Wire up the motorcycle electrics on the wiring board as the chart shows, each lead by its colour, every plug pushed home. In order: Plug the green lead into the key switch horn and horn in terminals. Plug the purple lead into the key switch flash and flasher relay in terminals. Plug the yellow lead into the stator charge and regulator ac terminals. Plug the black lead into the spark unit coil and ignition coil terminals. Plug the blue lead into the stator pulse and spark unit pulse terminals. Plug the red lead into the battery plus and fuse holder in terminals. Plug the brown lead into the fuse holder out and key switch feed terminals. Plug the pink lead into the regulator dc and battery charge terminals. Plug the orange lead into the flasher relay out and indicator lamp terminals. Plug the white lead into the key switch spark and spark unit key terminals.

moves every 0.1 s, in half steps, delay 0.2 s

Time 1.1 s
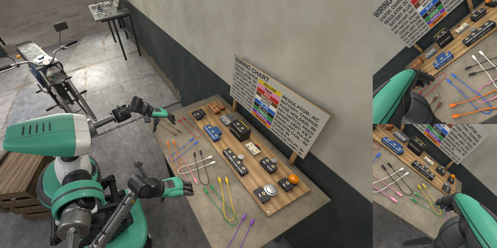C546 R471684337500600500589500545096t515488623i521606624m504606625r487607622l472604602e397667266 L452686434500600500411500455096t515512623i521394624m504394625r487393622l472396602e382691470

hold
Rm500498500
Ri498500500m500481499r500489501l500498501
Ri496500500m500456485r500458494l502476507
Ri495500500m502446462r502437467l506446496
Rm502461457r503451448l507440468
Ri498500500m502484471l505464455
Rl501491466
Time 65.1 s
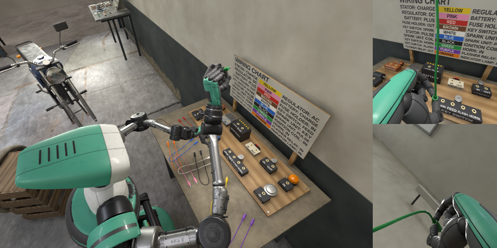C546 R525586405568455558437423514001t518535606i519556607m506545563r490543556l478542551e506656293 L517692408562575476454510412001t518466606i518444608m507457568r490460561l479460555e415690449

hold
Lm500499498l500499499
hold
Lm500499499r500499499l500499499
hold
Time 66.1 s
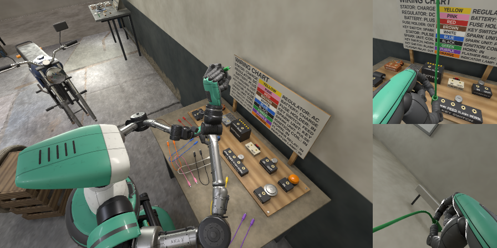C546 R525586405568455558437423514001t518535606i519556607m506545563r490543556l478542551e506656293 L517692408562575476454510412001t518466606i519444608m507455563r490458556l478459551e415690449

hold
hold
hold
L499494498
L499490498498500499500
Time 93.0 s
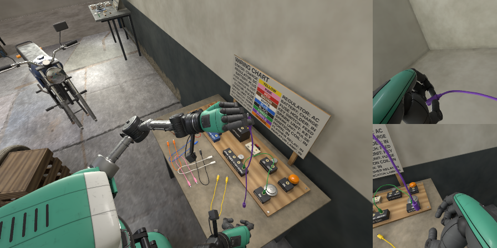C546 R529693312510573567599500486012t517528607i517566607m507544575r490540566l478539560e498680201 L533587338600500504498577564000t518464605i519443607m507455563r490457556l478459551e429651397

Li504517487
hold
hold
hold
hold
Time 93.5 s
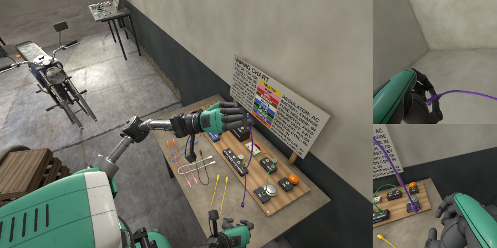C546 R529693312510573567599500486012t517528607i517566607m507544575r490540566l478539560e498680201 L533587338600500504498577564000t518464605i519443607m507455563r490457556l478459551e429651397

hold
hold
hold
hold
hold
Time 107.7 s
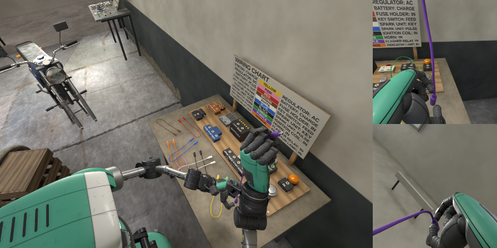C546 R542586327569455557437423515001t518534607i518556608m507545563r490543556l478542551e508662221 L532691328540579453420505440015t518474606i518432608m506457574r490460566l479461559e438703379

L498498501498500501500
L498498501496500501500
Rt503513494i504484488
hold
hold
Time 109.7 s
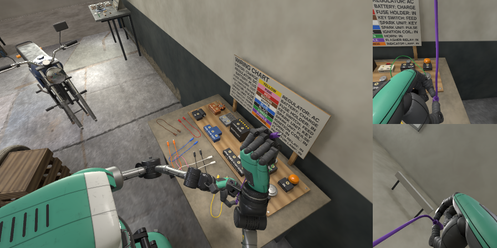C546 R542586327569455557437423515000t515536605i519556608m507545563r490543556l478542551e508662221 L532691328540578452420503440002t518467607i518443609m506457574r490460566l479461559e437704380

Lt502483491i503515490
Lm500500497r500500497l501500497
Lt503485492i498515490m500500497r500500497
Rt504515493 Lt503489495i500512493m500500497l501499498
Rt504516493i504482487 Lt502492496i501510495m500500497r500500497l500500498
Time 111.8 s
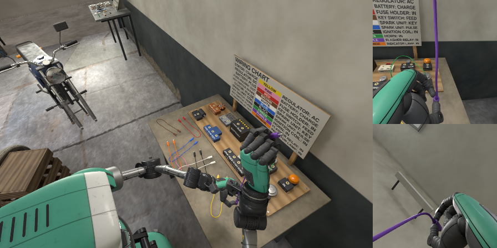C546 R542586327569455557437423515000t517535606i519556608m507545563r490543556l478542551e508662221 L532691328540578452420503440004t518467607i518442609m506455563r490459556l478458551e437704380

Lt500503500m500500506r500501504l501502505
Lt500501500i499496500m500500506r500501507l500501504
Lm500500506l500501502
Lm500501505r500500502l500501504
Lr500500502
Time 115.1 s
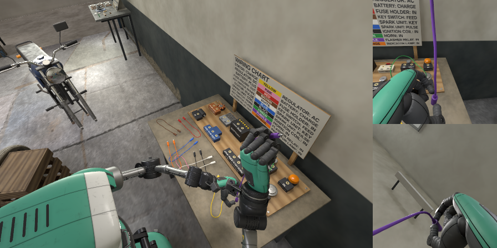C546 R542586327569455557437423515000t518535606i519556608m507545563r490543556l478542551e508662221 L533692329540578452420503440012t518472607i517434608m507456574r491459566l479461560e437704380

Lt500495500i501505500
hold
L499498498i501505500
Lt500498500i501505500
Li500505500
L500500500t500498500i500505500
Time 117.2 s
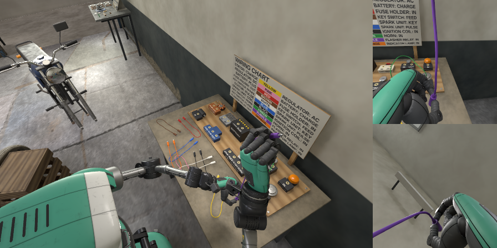C546 R542586327569455557437423515000t518535606i519556608m507545563r490543556l478542551e508662221 L533692329539578452420503440000t517465605i519444608m507456564r490459557l479460552e437704380

Lt500502500i500499499
Lt500503501i500499499
Lt500506501i500494499m500500501r500500501l500500501
Lt500507500i499492500m500500504r500500503l500500502
Lt500504500i499494500m500500506r500500504
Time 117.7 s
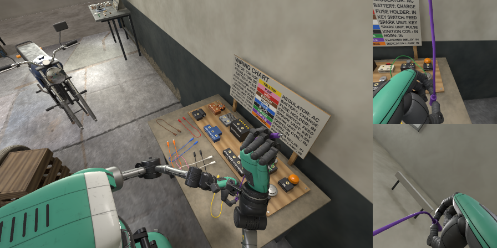C546 R542586327569455557437423515000t518535606i519556608m507545563r490543556l478542551e508662221 L533692329539578452420503440004t518468606i519441607m507456566r490459558l478460553e437704380

Lt500500501m500500505r500500504l500500502
Lm500500504
Lt500499500r500500502l500500502
Lr500500502
Ll501500502
Lr500501501
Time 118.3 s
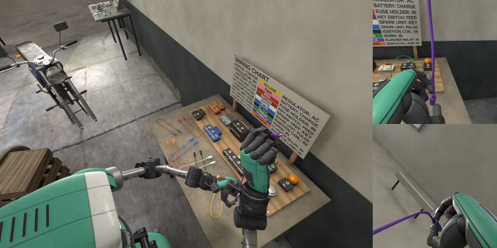C546 R542586327569455557437423515000t518535606i519556608m507545563r490543556l478542551e508662221 L533692329539578452420503440012t518472607i518434607m507456574r490459564l478460557e437704380

Lr500501501
Ll500500501
Ll500501501
Rt504516493 L499498502501500498500
L497494503502500494500e493498511
L495494503502502492500
L496494501502502492500
L496498499
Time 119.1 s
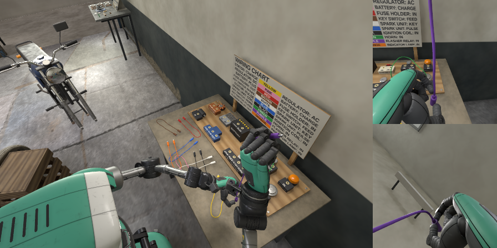C546 R542586327569455557437423515000t519535606i519556608m507545563r490543556l478542551e508662221 L533691330542578453420506440012t518472606i518434607m507456574r490460566l479461559e436704381

hold
hold
hold
hold
hold
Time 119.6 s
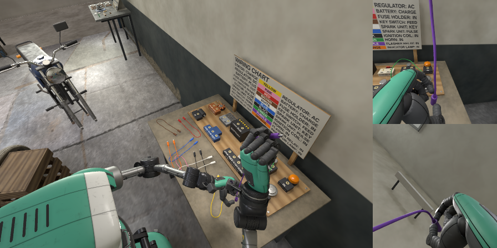C546 R542586327569455557437423515000t519535606i519556608m507545563r490543556l478542551e508662221 L532691330543577453420508441012t518472606i518434607m507456574r490460566l479461559e435704381

hold
Lt500499500
Lt500495500i500504500
L498498499
Li500504501
Li500504501
Lt500499500i501505500
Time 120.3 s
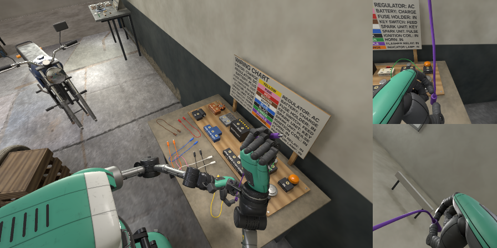C546 R542586327569455557437423515000t519535606i519556608m507545563r490543556l478542551e508662221 L532691329543577453420508441006t518468606i518437607m507456574r490460566l479461559e435704381

Lt500498500i501505500
Lt500497500i501505500
Lt501497497i501504497
Lt501489493i502511492m500500497r500500497l500499498
Lt502483489i503516488l501500497
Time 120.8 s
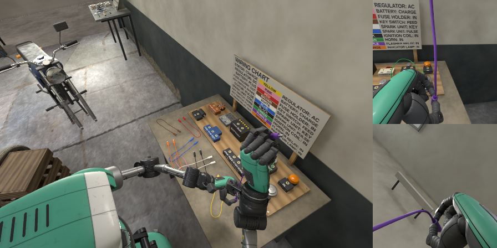C546 R542586327569455557437423515000t519535606i519556608m507545563r490543556l478542551e508662221 L532691330543577453420508441002t517466607i519442609m507456574r490460566l479461559e435704381

Lm500500497r500500497l501499497
L500500500t502481490i504518489m500500497r500500497l501499498
Lm500500497r500500497l500500498
Li504518488m500500497r500500497l500500498
Lt502481489m500500497r500500497l500500498
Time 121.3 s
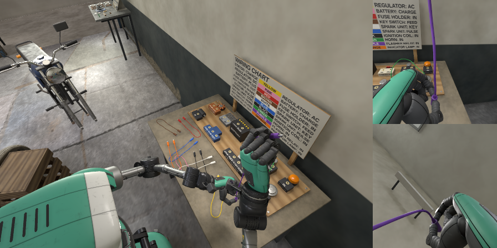C546 R542586327569455557437423515000t519535606i519555607m507545563r490543556l478542551e508662221 L532691330543577453420508441001t518465606i519443608m507456570r490460562l479460556e435704381

hold
Lm500500497r500499498l500499498
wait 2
Lm500499498r499499499l500499499 B501501500
B504509500
B510521500
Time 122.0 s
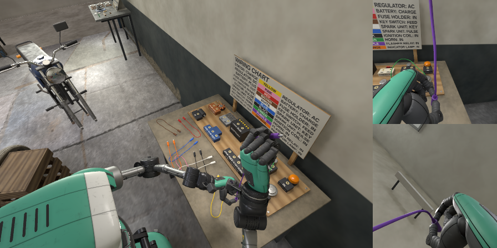C546 R542586327569455557437423515000t519535606i519555607m507545563r490543556l478542551e508662221 L532691330543577453420508441001t518465606i518443608m507456564r490459557l478459552e435704382

Lr500499499 B517535500
B523545500
B527553500
Rt501517492 L501500504 B528556499
B527556499
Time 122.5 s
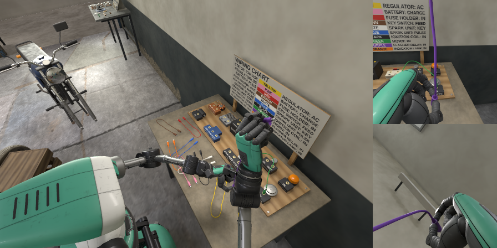C546 R542586348569455557437423515000t519535606i519555607m507545563r490543556l478542551e508662241 L532691350543577453420508440001t518465606i518443608m507455563r490458556l478458551e435704402

B525551500
B521542500
B515531500
B508517500
hold
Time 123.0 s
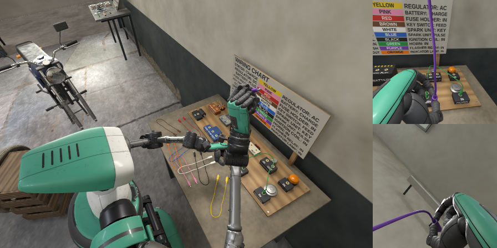C546 R542586374569455557437423515000t519535606i519556608m507545563r490543556l478542551e507662264 L532691375543577452420508441001t518465606i518443608m507455563r490458556l478458551e435704424

hold
hold
hold
hold
hold
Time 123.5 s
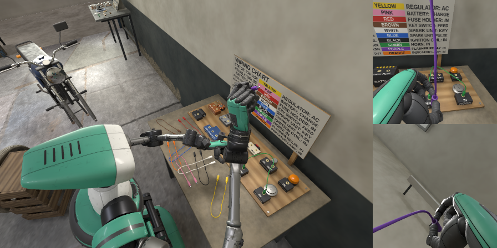C546 R542586374569455557437423515000t519535606i519556608m507545563r490543556l478542551e507662268 L532691376543577453420508441001t518465606i518443608m507455563r490458556l478458551e435704429

hold
hold
hold
hold
L499490502
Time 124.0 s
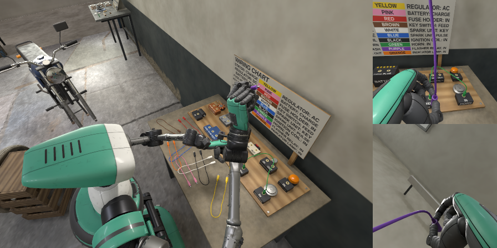C546 R542586375569455557437423515000t519535606i519556608m507545563r490543556l478542551e507662268 L532691377543577453420508441001t518465606i518443608m507455563r490458556l478458551e435704429

R500500500 L498482501
R504508501505500505500 L496482515
R509520505509500513500 L491492533500502500500
R516534509513500522500 L488504553498502499500
R522546510515502527500 L485514564498502501500
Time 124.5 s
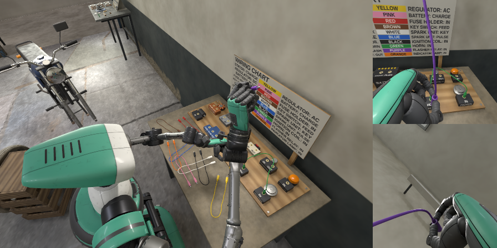C546 R543588375571456555441421512000t519535606i519556608m507545563r490543556l478542551e508663269 L531688380543577453420508441001t518465606i518443608m507455563r490458556l478458551e434703430

R525554509518502532500 L482518576498502501500
R527558509520502534500e506526524 L479520584498504499500
R528558510522502535500e505526526 L479526594498504499500
R530558512522504533500e506526531 L479532600498506501500
R530556510520504534500 L484540599495508503500
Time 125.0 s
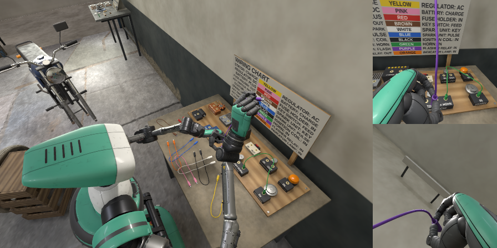C546 R549600377580467550462408501000t518535606i519556608m507545563r490543556l478542551e509668273 L527692397541576450418507443001t518465606i518443608m507455563r490458556l478458551e425706437

R530556510520502534500 L492548589493510502500
R528554510522502535500 L507556566493510502500e466504511
R529556508522502535500 L519562545493512502500
R529554508520502534500 L524558525493512502500
R531554508520502534500 L522548516494510500500
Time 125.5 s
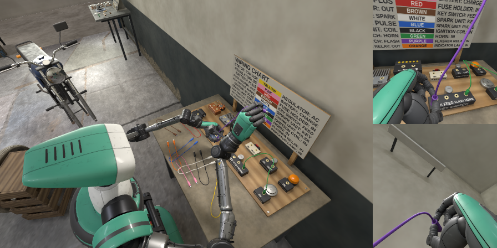C546 R557617380589486543494402482000t518535606i519556608m507545563r490543556l478542551e510677283 L526706419535574443413502450001t518465606i518443608m507455563r490458556l478458551e411708444

R531552508522504535500 L518536509496506501500
R529552508522504535500e497518534 L511526505496504499500
R529552508520502532500 L506514502498502499500
R528554510520502532500
R531554508520502534500
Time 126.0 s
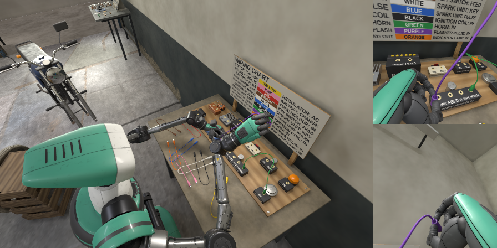C546 R565631382591506541522409465000t518535606i519556608m507545563r490543556l478542551e509683291 L529714421531572438410500456001t518465606i518443608m507455563r490458556l478458551e412710442

R531552508522502535500
R531552508522502535500
R531556508520502534500e494512529
R531560506520502534500e493510525
R531566508520502534500e491514527
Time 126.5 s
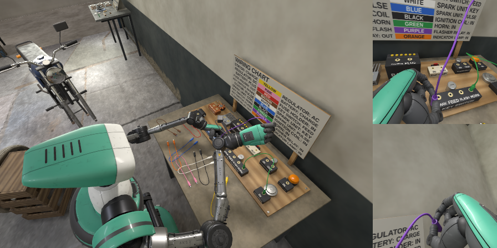C546 R573645384587524543544425450000t518535606i519556608m507545563r490543556l478542551e507687298 L530714421531572438411500455001t518465606i518443608m507455563r490458556l478458551e412710442

R530574512520502534500e488518530 Lt501482489i504518486r500499500
R529586516520502534500e486522527
R524594519520502532500e484526527
R520602520520502532500e483528524
R514606518517502529500e484530521
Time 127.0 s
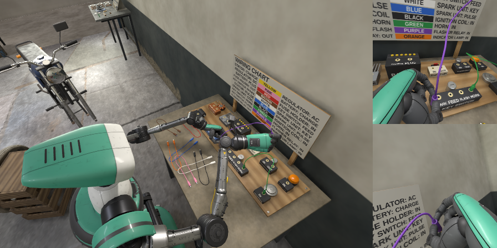C546 R581667388577542548563454438000t518535606i519556608m507545563r490543556l478542551e504693306 L530714421531572438411500455001t517465606i519443608m507455563r490457556l478458551e412710442

R512608518515502527500e483530518
R509612519514502525500e481530518
R511610520514502525500e481526518
R513608520513500522500e483522518
R516602517512500518500e484516521
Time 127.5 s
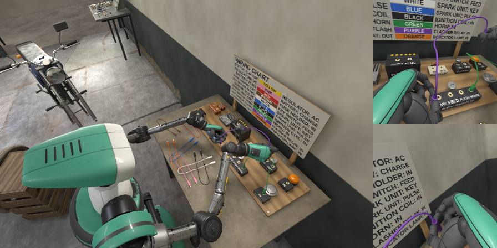C546 R583692393568551553570477432000t518535606i519556608m507545563r490543556l478542551e500699310 L530714421531572438411500455001t517465606i519443608m507455563r490457556l478458551e412710442

R521586516507500512500e485506523
R523574515504500507500e489500526
R524558513t502519489i504482488
R523546508
R517532507500500500500
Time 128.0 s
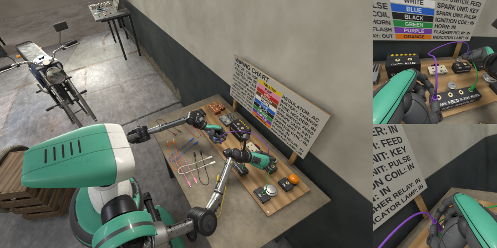C546 R589717398561555556572491431000t518535606i519556608m507545563r490543556l478542551e496702317 L529714421531572438411500455001t517465606i519443608m507455563r490457556l478458551e412710442

R509524505
R503510503
hold
hold
hold
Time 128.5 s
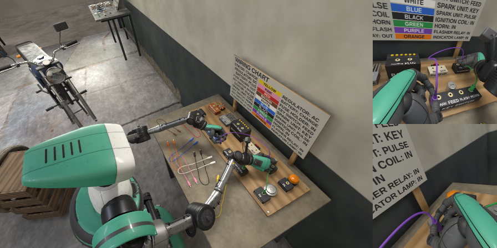C546 R591723399561555556572491431000t518535606i519556608m507545563r490543556l478542551e495701320 L530714421531572438411500455001t517465606i519443608m507455563r490457556l478458551e412710442

hold
Lt503482490
R499500502 L499498502
hold
R499498502
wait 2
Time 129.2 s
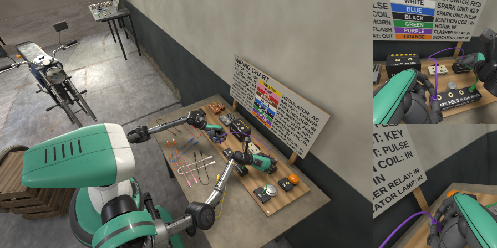C546 R591723399561555556572491431000t518535606i519556608m507545563r490543556l478542551e494701320 L530714421531572438411500455001t518465606i519443608m507455563r490457556l478458551e412710442

hold
R506506508
R510512515
R508512515501500502500
R503510505
R500506500
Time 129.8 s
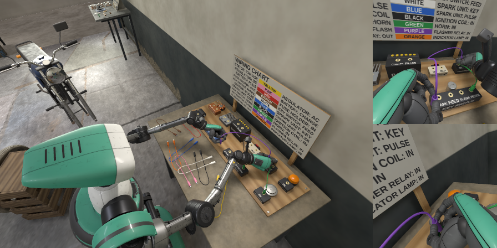C546 R593724401561555556572491431000t518535606i519556608m507545563r490543556l478542551e494699323 L530714421531572438411500455001t518465606i519443608m507455563r490457556l478458551e412710442

R499508498
R498508499
R498508499
hold
R501504498
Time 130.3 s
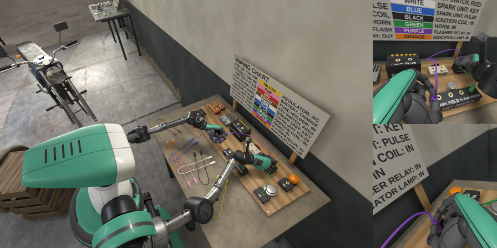C546 R593726402561556557572492431000t518535606i519556608m507545563r490543556l478542551e493698325 L530714421531572438411500455001t518465606i519443608m507455563r490457556l478458551e412710442

hold
hold
hold
R499502498495500503500
R497502495490500508500
